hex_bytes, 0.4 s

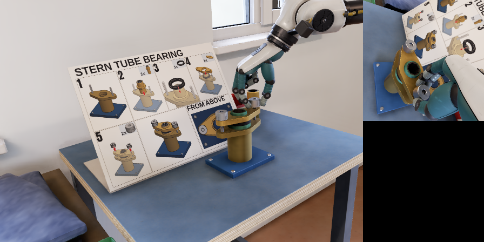R 156 239 745, 0 100 0, -100 0 6, 20, tips 15 29 124, 24 63 125, 7 64 125, -10 43 56, -22 41 51. Base. Camera 383, -3 34 94, 100 9 0

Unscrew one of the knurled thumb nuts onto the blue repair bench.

7FC8067FF8037FA45BF3C8058127FA800800800800800800800800800800800800800800800
